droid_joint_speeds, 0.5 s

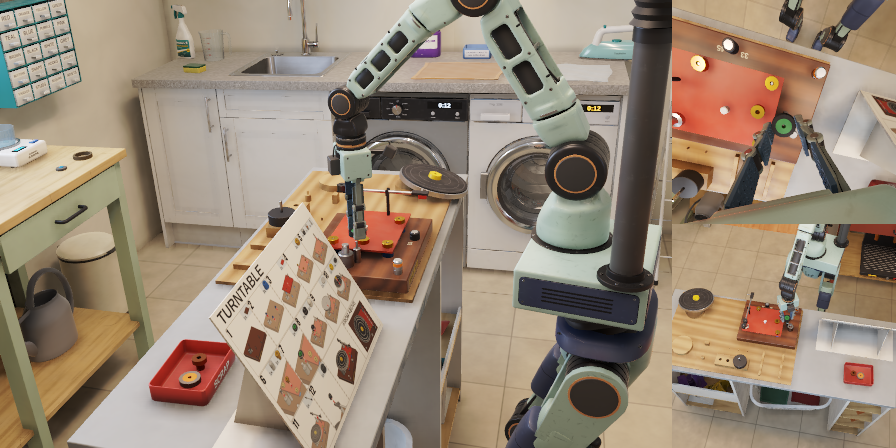R joints -5 25 -6 110 4 46 -43, 483 0 139, -1 0 -100, -64 77 1, 38. Torso joints 406. Base. Camera -154 1291 803, 43 -80 -42, -89 -45 -6

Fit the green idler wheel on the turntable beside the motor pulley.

[-0.02, 0.03, 0.00, 0.00, -0.01, -0.03, 0.03, 0.81, 0.000, 0.000, 0.000, 0.000]
